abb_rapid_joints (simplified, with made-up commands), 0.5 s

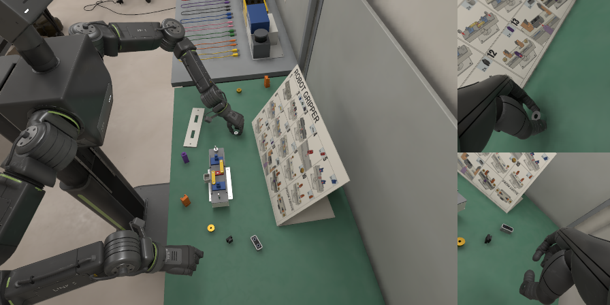R joints 106 115 -113 128 68 -52 18, 359 -440 203, 0 0 -100, 100 1 0, 9, tips 15 24 91, 15 54 91, 5 37 62, -8 34 56, -18 33 50. L joints 68 37 -106 94 32 -40 64, 530 105 17, -1 0 -100, -91 40 1, 5, tips 13 -26 105, 13 -51 105, 5 -37 56, -8 -34 50, -18 -33 45. Torso joints 799. Base. Camera 501 -599 912, -1 56 -83, 99 -8 -7
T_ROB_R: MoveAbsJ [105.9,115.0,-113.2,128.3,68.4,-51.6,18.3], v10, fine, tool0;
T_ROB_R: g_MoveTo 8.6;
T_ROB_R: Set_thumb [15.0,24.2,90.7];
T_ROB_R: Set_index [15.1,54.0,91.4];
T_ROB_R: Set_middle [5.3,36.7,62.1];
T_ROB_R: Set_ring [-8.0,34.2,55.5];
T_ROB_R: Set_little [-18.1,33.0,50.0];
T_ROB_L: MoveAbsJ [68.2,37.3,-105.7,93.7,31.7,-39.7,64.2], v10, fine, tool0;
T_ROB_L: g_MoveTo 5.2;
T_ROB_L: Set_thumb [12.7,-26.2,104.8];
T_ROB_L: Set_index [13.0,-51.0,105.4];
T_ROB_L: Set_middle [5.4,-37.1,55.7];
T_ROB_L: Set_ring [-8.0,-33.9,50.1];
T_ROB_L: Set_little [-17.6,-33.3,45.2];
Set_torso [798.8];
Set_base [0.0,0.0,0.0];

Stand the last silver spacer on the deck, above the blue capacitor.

T_ROB_R: MoveAbsJ [105.9,115.1,-113.0,128.3,68.6,-51.7,18.2], v10, fine, tool0;
T_ROB_R: g_MoveTo 8.9;
T_ROB_R: Set_thumb [15.1,23.8,90.7];
T_ROB_R: Set_index [15.1,53.9,91.3];
T_ROB_R: Set_middle [5.3,36.4,62.0];
T_ROB_R: Set_ring [-8.0,34.2,55.6];
T_ROB_R: Set_little [-17.8,33.0,49.5];
T_ROB_L: MoveAbsJ [74.5,37.8,-106.1,100.9,36.4,-44.8,63.7], v80, fine, tool0;
T_ROB_L: g_MoveTo 0.0;
T_ROB_L: Set_thumb [12.9,-30.9,103.9];
T_ROB_L: Set_index [13.6,-46.2,104.1];
T_ROB_L: Set_middle [5.3,-37.0,56.2];
T_ROB_L: Set_ring [-8.2,-33.5,50.4];
T_ROB_L: Set_little [-17.3,-33.8,45.4];
Set_base [0.0,0.1,0.0];
